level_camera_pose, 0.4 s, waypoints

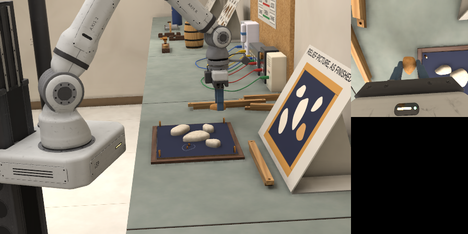R 120 475 1647, 0 100 1, 5 1 -100, 36. Camera 533, -1 30 96, 100 5 0
R530619662500600501505501400036

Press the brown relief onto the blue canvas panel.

R520618640500600500550500413033
